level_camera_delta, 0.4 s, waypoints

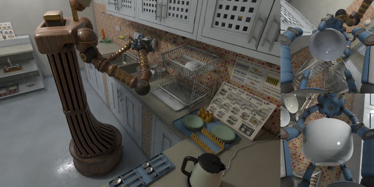R 67 510 1660, 20 21 96, 58 -81 6, 131, tips 0 -92 178, 92 4 181, -1 59 179, -57 4 178. L 23 531 1737, 41 -18 -89, -91 -1 -42, 180, tips 0 100 179, 100 0 179, 0 -100 179, -100 0 179. Base. Camera 980, 0 54 84, 100 0 0

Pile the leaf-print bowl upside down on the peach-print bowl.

R568487367466509464485t498528501i479503501m499467489r532497490 L508566544525486530502t500501500i501500500m500500500r500500500 B500500500
